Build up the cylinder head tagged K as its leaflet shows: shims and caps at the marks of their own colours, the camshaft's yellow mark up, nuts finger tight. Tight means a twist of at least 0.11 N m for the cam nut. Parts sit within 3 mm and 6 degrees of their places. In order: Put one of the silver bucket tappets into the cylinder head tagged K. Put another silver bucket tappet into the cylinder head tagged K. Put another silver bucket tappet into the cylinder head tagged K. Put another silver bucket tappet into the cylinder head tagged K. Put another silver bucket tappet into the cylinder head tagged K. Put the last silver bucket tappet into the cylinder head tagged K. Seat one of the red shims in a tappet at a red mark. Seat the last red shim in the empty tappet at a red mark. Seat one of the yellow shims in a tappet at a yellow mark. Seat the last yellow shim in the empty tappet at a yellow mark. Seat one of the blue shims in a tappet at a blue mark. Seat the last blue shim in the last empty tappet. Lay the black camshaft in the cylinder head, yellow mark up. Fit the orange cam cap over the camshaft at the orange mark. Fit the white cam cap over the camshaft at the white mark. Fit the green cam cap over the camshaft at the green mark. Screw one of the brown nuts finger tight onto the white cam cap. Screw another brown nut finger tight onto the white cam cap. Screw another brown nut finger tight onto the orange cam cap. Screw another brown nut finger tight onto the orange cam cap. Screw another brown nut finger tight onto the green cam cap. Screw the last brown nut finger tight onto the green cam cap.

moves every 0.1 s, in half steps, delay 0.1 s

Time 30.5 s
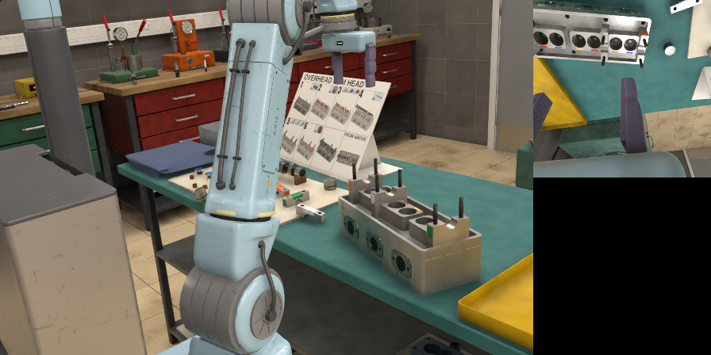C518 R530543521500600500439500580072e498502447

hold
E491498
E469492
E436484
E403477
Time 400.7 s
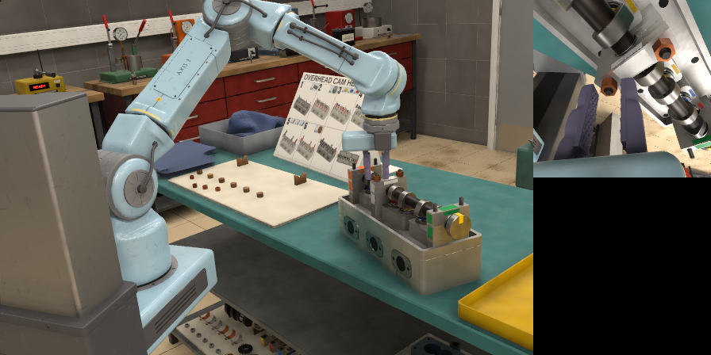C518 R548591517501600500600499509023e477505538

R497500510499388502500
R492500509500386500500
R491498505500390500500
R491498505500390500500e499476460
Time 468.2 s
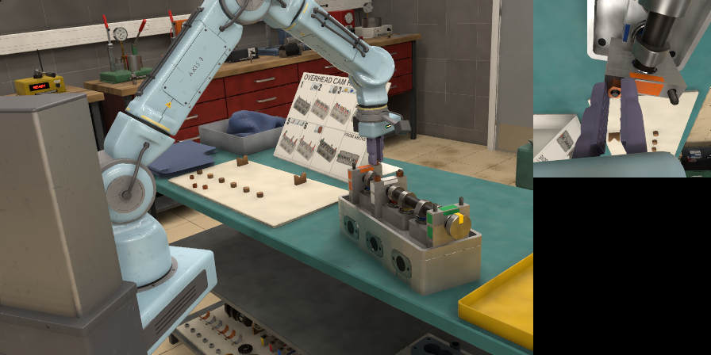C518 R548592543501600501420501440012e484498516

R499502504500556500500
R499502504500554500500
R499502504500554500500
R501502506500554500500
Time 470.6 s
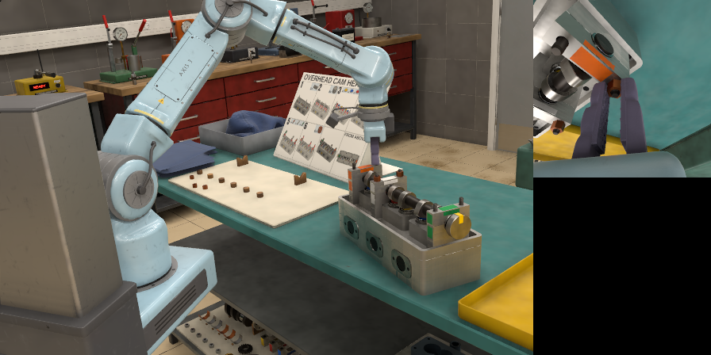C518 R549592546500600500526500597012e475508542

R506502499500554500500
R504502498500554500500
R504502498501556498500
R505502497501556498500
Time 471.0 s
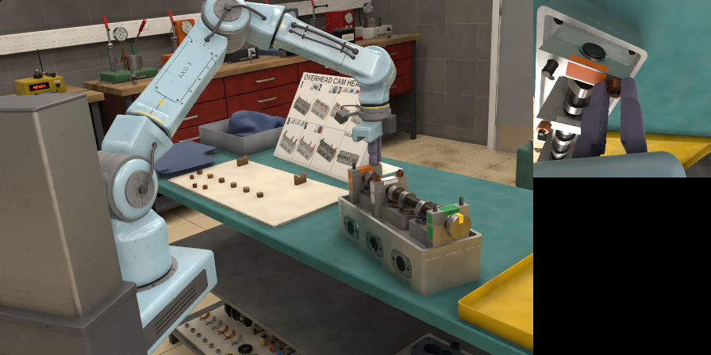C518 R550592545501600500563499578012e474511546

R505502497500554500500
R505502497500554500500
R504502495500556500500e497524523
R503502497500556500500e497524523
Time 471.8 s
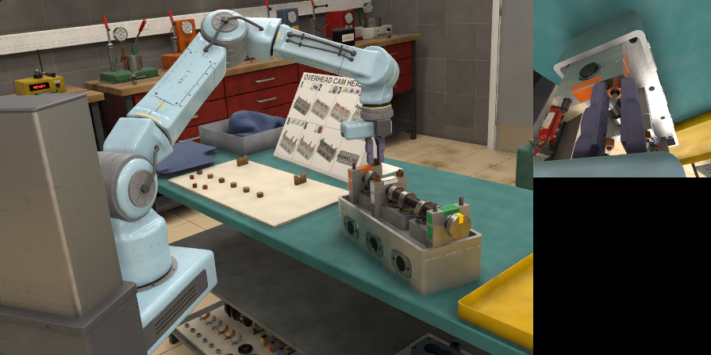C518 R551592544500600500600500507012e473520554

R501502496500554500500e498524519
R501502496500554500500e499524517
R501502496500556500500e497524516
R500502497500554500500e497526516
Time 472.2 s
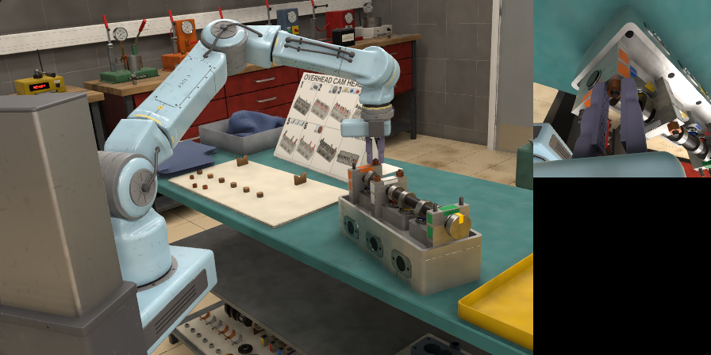C518 R551592544500600500594500466012e472525558

R498502496500554500500e497526516
R498500496500556500500e497526516
R498500496500556500500e499526517
R498500496500554500500
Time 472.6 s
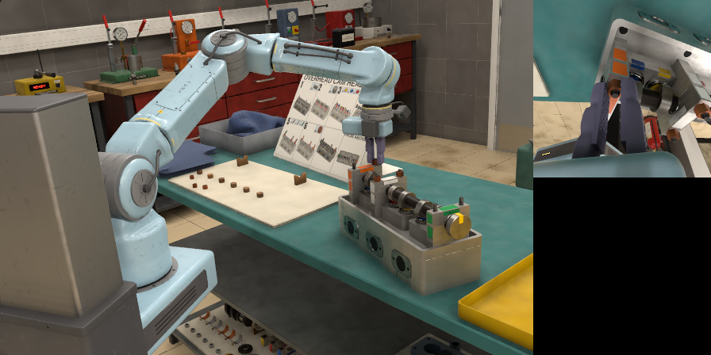C518 R550592543500600500573500432012e472530561

R497500497500554500500
R497500497500554500500
R497500497500554500500
R496500499500554500500
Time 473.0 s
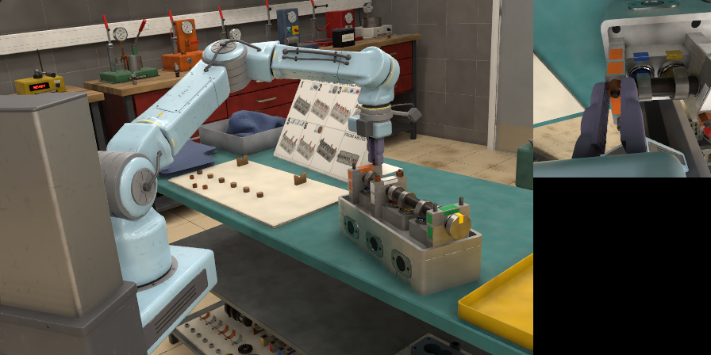C518 R550592543500600500539500408012e471536564

R496500499500552500500
R497500500500546500500
R497500500500538500500
R497500500500530500500
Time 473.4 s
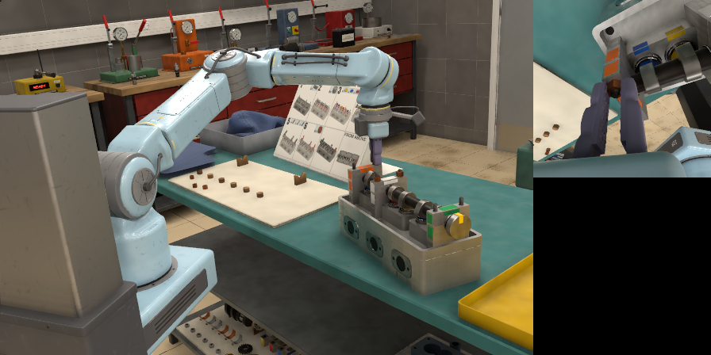C518 R550592543500600500505500400012e471540566

R497500500500520500500
R500500500500510500500
hold
R500500500
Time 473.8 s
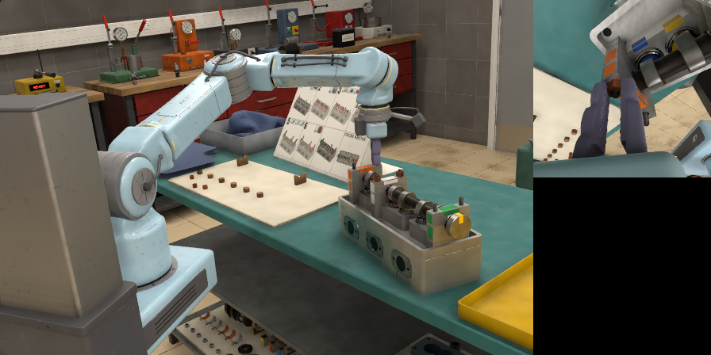C518 R549592543500600500495500400012e471542567

hold
R500500500500502500500
R499500502500508500500
R499500502500514500500
R499500502500518500500
R499500502500520500500e501518506
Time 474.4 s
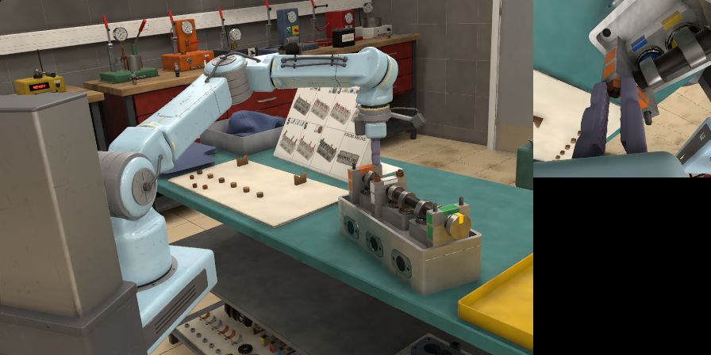C518 R549592543500600500486500401012e471543567

R499500502500518500500
R499500502500516500500
R499500502501516498500
R499500502501516498500
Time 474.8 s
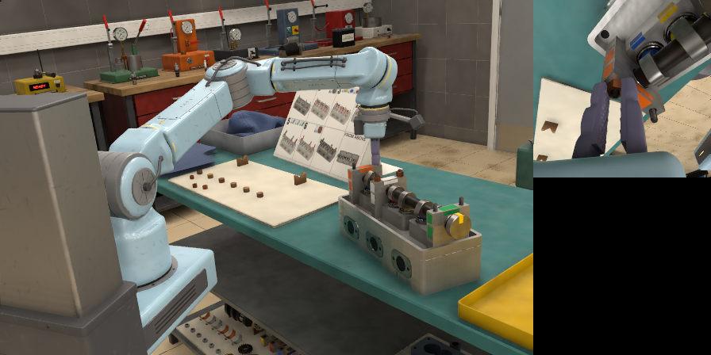C518 R549592543501600500474500403012e471546568

R499500502502514501500
R499500502502512501500
R499500502500512500500
R499500502500512500500
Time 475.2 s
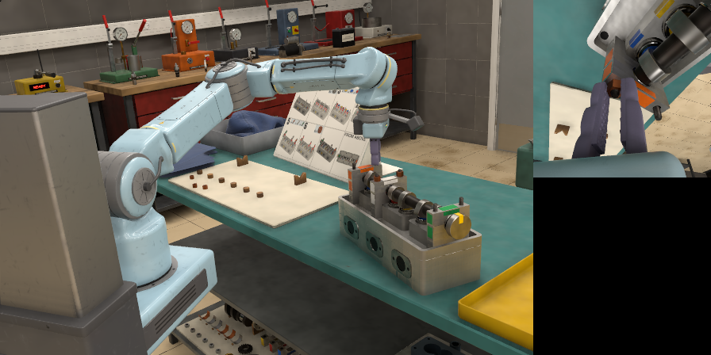C518 R549592543500600500465500406012e471547568

R499500502500510500500
R500500500500506500500
R500500500500504500500
R500500500500504500500
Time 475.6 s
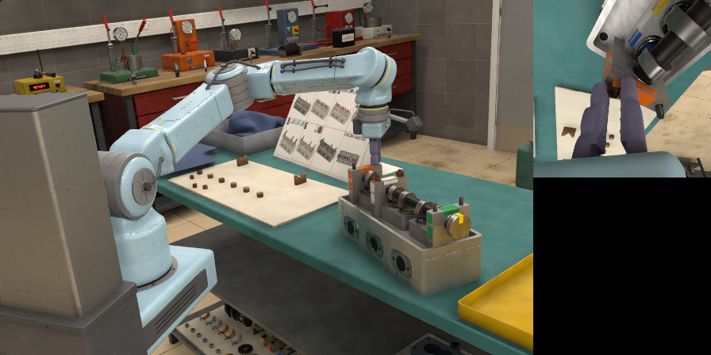C518 R549592543501600500461500408012e471548569

R499500502500506500500
R499500502500506500500
hold
R500500500502504501500
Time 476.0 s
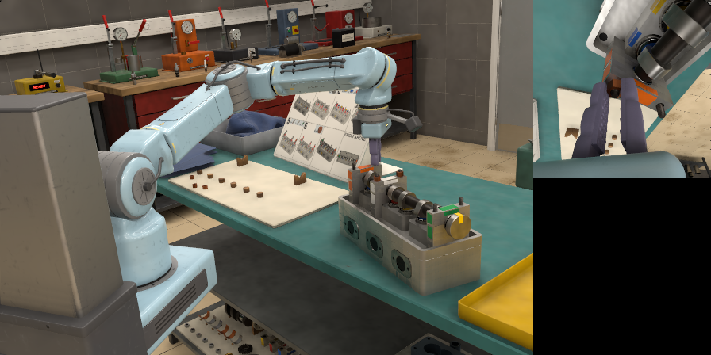C518 R549592543501600500459500409012e471548569

R500500500502506501500
hold
R499500502500504500500
R499500502500504500500
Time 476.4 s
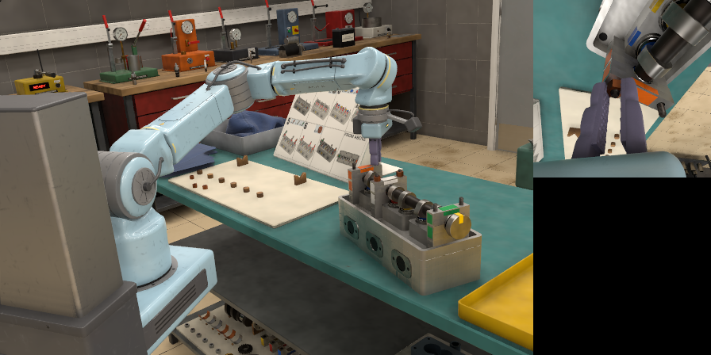C518 R549592543500600500456500410012e472548569

hold
hold
R500500500500502500515
R500500500500502500508
hold
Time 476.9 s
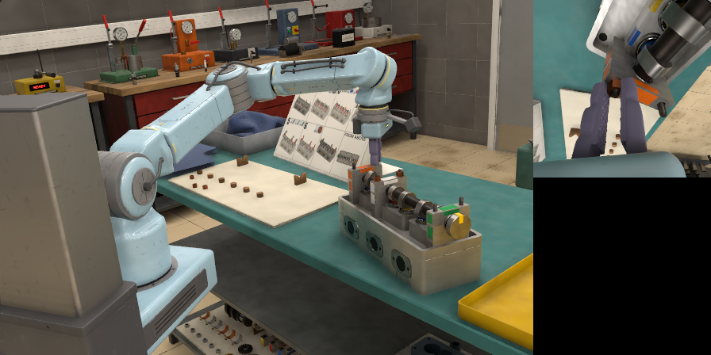C518 R549592543500600500455500410014e472548569

hold
hold
R498498499
R498498496
hold
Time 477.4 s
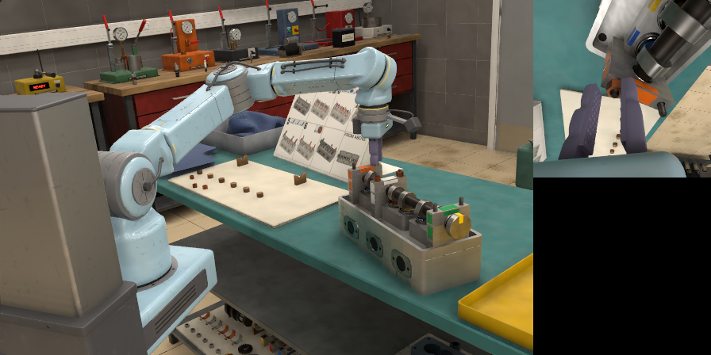C518 R549592543500600500455500411020e472548569

hold
hold
R500486500
R500474500
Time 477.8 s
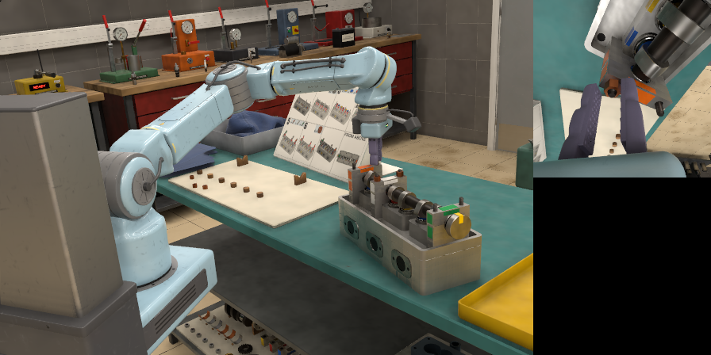C518 R549591542500600500455500411020e472547568

R497466500500494500500
R495466506500484500500
R491466511500474500500
R489472514500468500500
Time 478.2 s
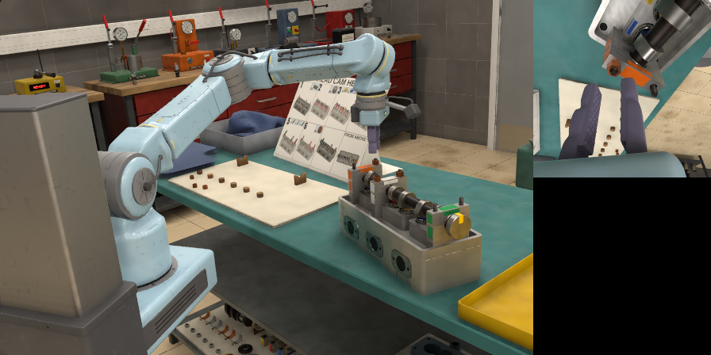C518 R547584543500600500465501406020e470540567

R478478521500462500500
R466486532500460500500
R459494537498462499500
R458502538499462502500
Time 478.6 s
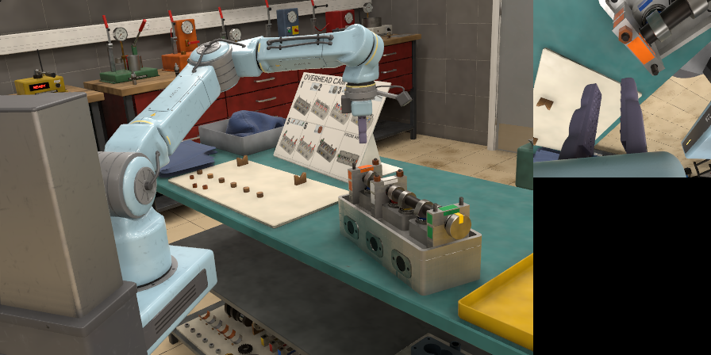C518 R541580549501600500493500400020e462534569

R458504538499462502500
R458504538500462500500
R457502540500462500500
R457504540500462500500e451490509
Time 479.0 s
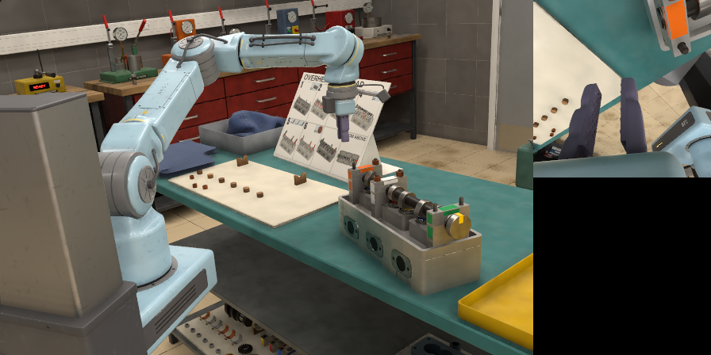C518 R532581558500600500522500402020e451530571

R458504538500462500500e452492507
R457504540500462500500
R455502538500460500500
R458502538500462500500
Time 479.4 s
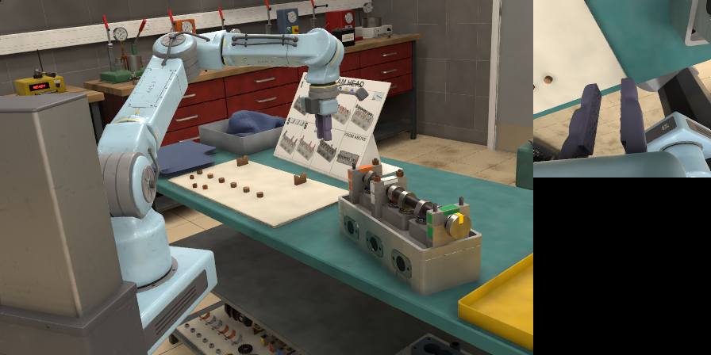C518 R522582566501600500549500413020e441527572

R458502538500462500500
R457502537500462500500
R455504538499462502500
R458506538499462502500
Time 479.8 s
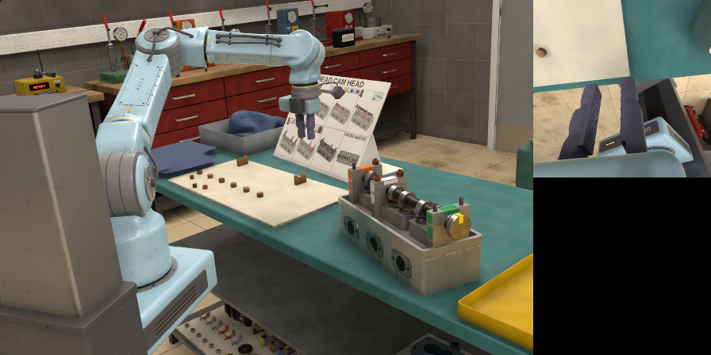C518 R513583574501600500572499431020e432524571

R457506537500462500500
R455506536500462500500
R457508537500462500500
R458508535500462500500
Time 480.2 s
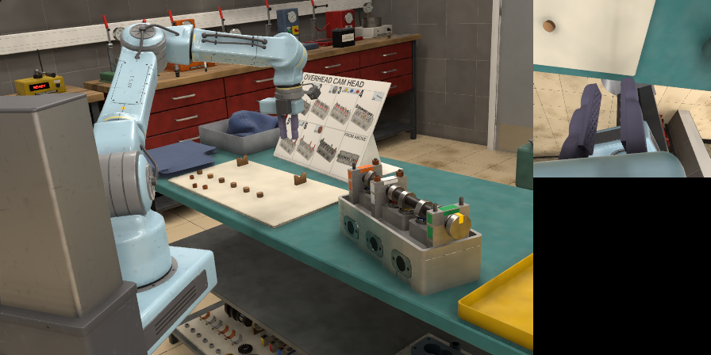C518 R503584582501600500589499455020e423521570

R458510535502462501500
R457512537502460501500
R458512535500462500500e470498499
R458510532500464500500e470500499
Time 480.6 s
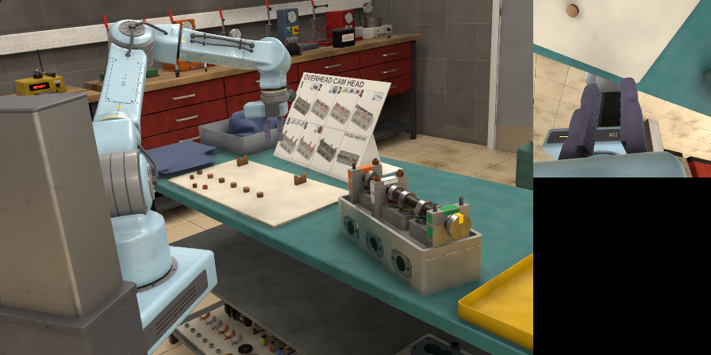C518 R494587590500600500598500482020e417519569

R458512535500462500500
R458514535500460500500
R456516534500462500500
R455516533500462500500
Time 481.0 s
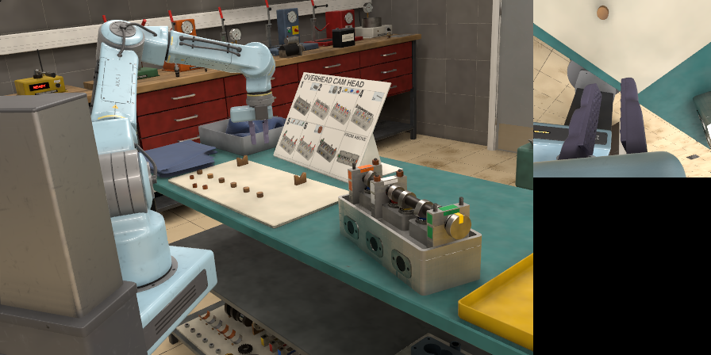C518 R485590597500600500599500511020e411519568

R455516533500462500500
R456518534500462500500
R458518532500462500500
R456518531500462500500
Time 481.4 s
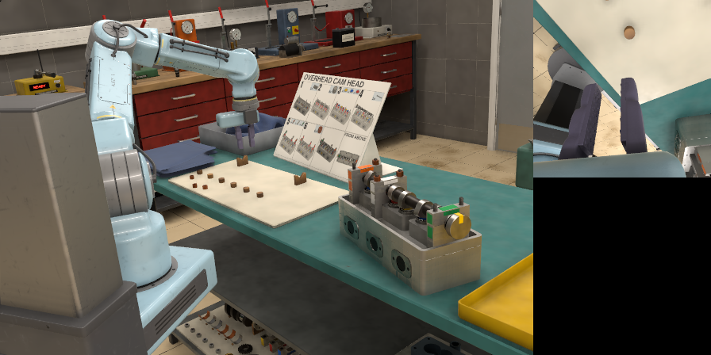C518 R475593605500600500592499540020e407518567

R456516531500462500500
R458516532500462500500
R458518532500462500500
R455520533500462500500
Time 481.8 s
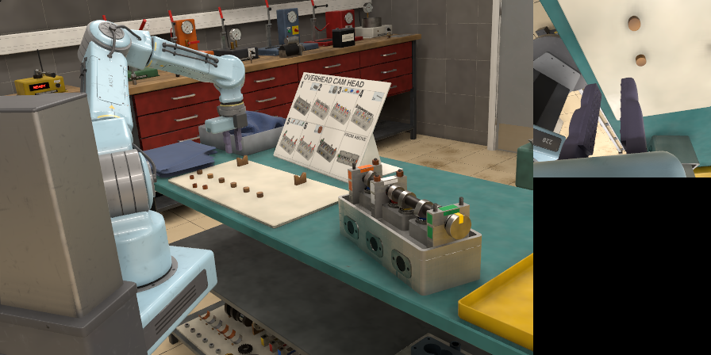C518 R466597611500600500577499564020e403518566

R456518534500460500500
R458518532500460500500e486512504
R458518532500462500500
R456520534500462500500
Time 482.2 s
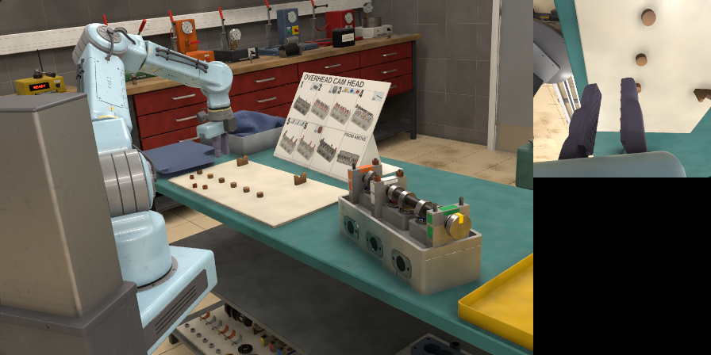C518 R456601619500600500555499584020e400521567

R458522532500462500500
R460524529500462500500
R463528529500460500500
R470532527500462500500
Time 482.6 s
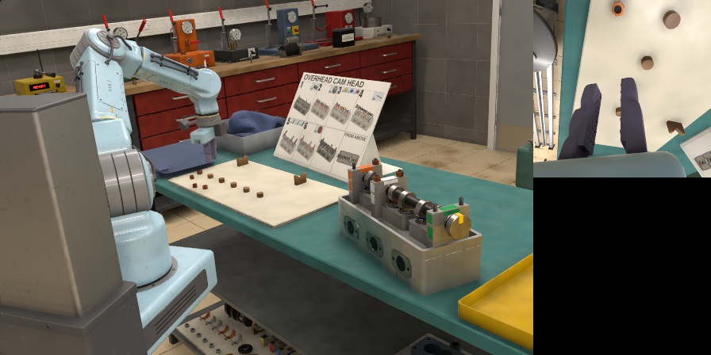C518 R448607625501600500528500596020e399523568

R472542524500462500500
R475548524500464500500
R482546519500470500500
R489542514500474500500
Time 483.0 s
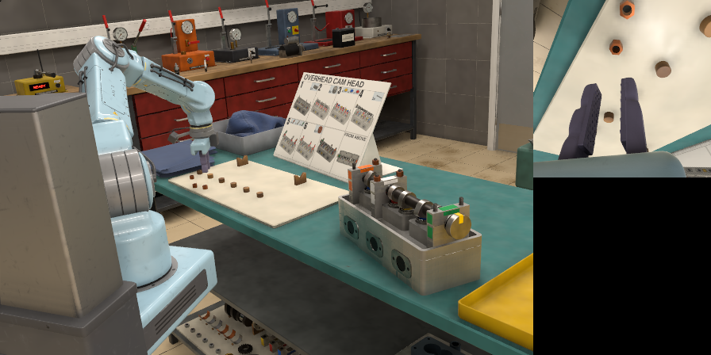C518 R443616630500600500502500600020e400528571

R492532509500480500500
R495522506500488500500
R497510503500494500500
hold
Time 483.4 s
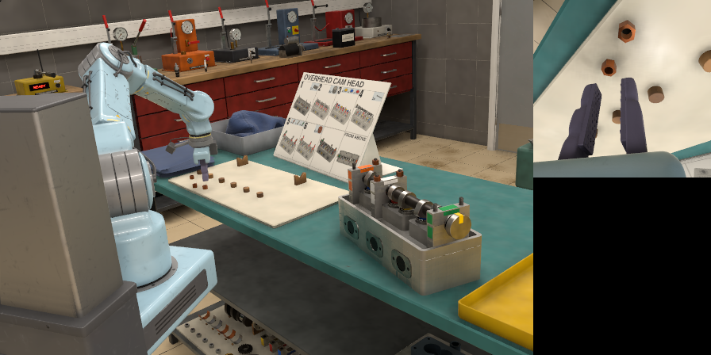C518 R441621632501600500491500600020e401531573

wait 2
R500502500
R498506499500498500500
R495510496
R497510495502496501500
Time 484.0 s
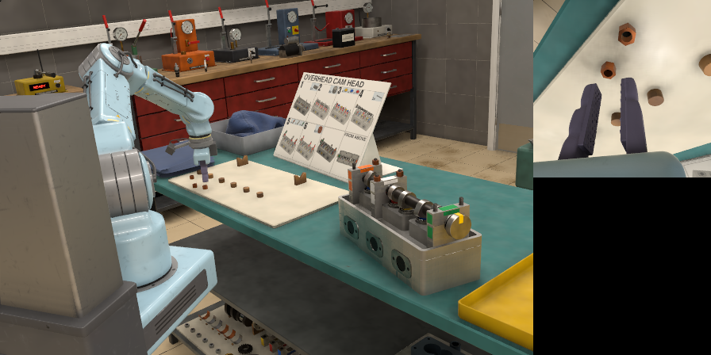C518 R441622632500600500490500600020e401531573

R497514495502496501500
R498516496500496500500
R497518497
R498514499
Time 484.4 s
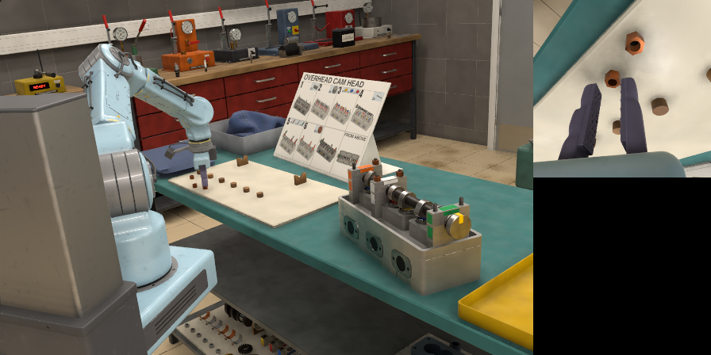C518 R440625631500600500488500599020e401532573

R501510498
R500506497
R500504497
hold
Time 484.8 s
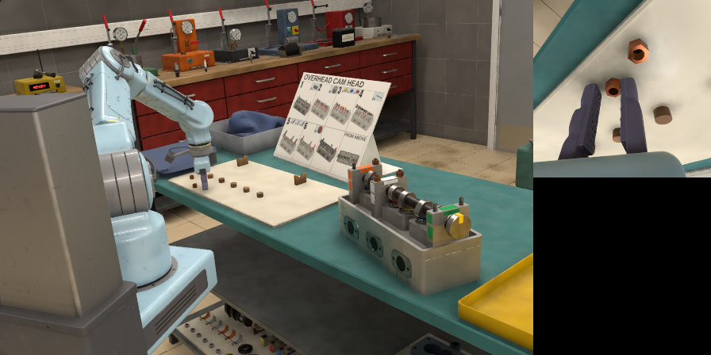C518 R440627630500600500488500599020e401533573

hold
R502500501500500500480
hold
R500500500
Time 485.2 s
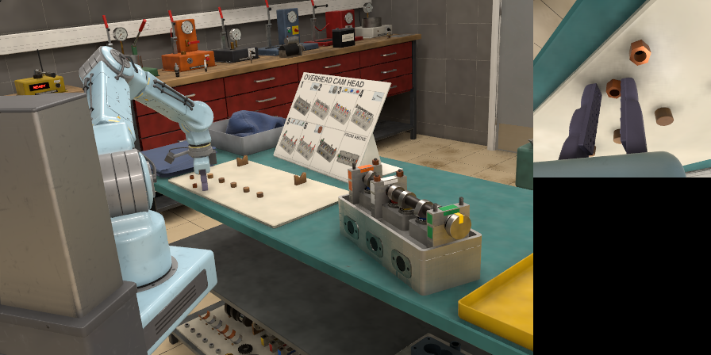C518 R440627630500600500488500599013e401533573

hold
hold
hold
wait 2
R500488500
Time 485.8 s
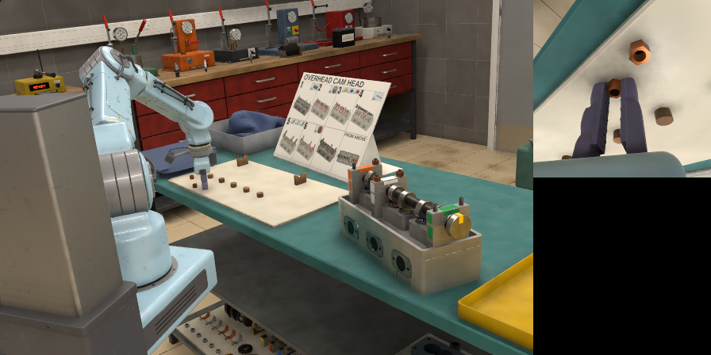C518 R440627630500600500488500599012e401533573

R500476500e494490495
R503462497
R504456495500498500500
R513456487500488500500
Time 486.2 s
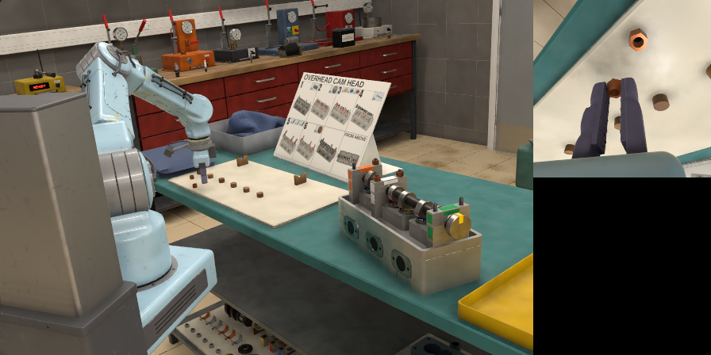C518 R441620630500600500487500599012e400529571

R522460479500478500500
R530464470500470500500
R536466465500464500500
R538470464499462502500
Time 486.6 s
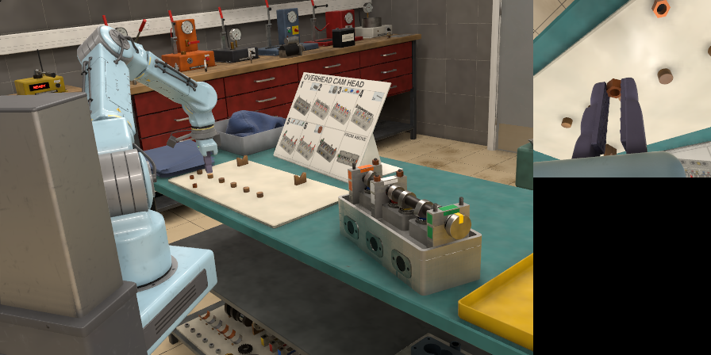C518 R447612624500600501466499594012e405519567

R539470462500462500500
R539470462498464499500
R539470462498464499500
R538470464500464500500
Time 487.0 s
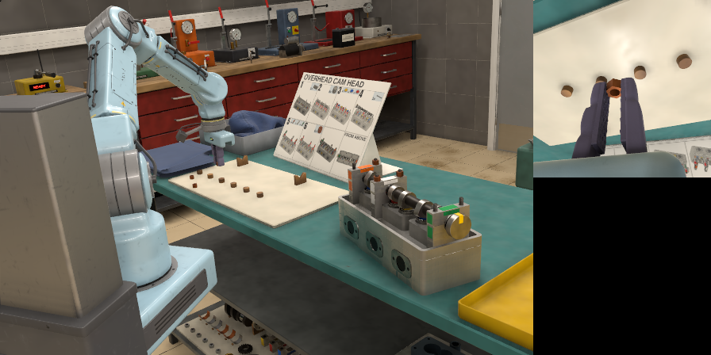C518 R456605615500600500441500581012e413510562

R539468462500464500500
R539470462500464500500e530468473
R539470462500464500500
R540468461500462500500
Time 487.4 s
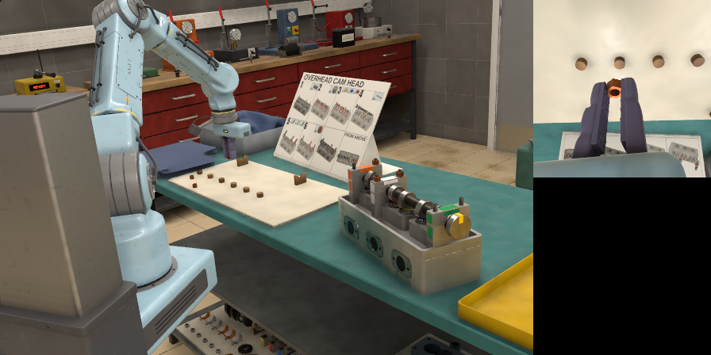C518 R464599607500600500421499562012e420502556

R540468461500462500500
R539470462498464499500
R540470461498462499500
R539472462500464500500
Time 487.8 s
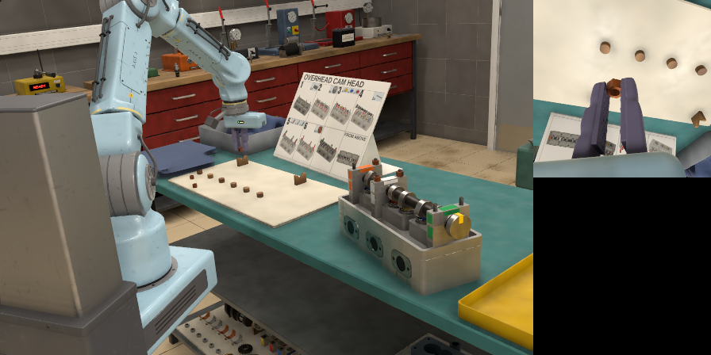C518 R473592599500600500407500536012e428495548

R541474463500464500500
R542476462500464500500
R542476462500464500500
R543478460500462500500
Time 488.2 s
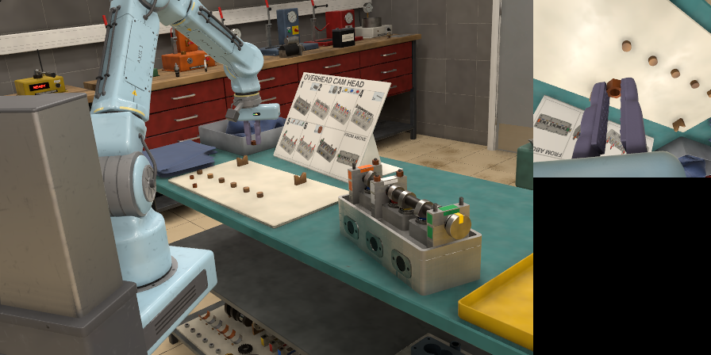C518 R482587590500600500400500510012e435490541

R539482462500462500500
R542484462500464500500
R543486460500464500500
R547486459500464500500
